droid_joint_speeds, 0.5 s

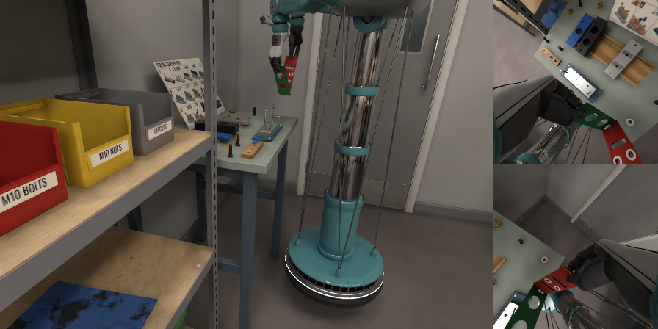R joints 20 6 -50 83 12 -101 128, 340 -56 1139, -12 43 -90, 13 -89 -44, 0, tips 16 40 124, 26 52 124, 7 52 125. L joints 4 13 -33 93 16 -90 133, 312 113 1107, 8 -62 -78, 17 -77 62, 0, tips 15 -42 123, 23 -49 125, 5 -51 124. Torso joints 753. Base. Camera -327 1280 1210, 52 -77 -37, -82 -57 3

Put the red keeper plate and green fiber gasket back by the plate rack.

[0.22, -0.19, 0.05, -0.43, 0.03, 0.12, -0.11, 1.00, 0.003, 0.001, -0.001, -0.001, -0.001, -0.002, 0.000, 0.000, 0.000, 0.21, -0.02, 0.08, -0.26, 0.11, 0.03, -0.15, 1.00, 0.000, 0.000, 0.000, 0.000, 0.000, 0.000, 0.001, -0.002, 0.002, 0.000, 0.000, 0.000, 0.000]
